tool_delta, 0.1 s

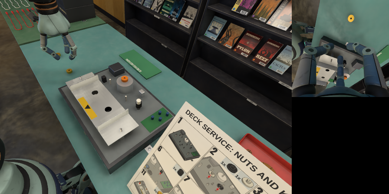R -282 346 506, 1 100 -1, 81 0 59, 38, tips 0 -27 146, 23 13 147, -24 14 147. Base. Camera 1295, 5 75 66, 100 -6 0

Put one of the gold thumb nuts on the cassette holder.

R534500501500501501492t500504499i495497498m505497498 B500500500
